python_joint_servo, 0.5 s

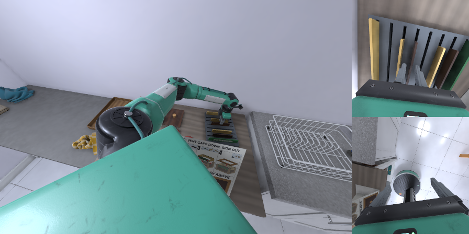R joints 76 73 -78 130 86 -92 76, 429 -331 292, 0 0 -100, -34 -94 0, 110. L joints 67 41 -88 65 79 -71 -12, 687 366 64, 0 0 -100, -62 -79 0, 24. Torso joints 819. Base. Head 58 48. Camera 97 66 748, 35 57 -75, 85 -53 0
right.servo_j([1.334, 1.277, -1.360, 2.264, 1.507, -1.599, 1.323])
right.gripper.move(0.110)
left.servo_j([1.172, 0.720, -1.534, 1.141, 1.382, -1.237, -0.217])
left.gripper.move(0.024)
torso.move(0.819)
base.move(0.000, 0.000, 0.000)
head.move(1.012, 0.839)

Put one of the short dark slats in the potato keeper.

left.servo_j([1.138, 0.692, -1.534, 1.098, 1.371, -1.205, -0.236])
head.move(1.011, 0.839)
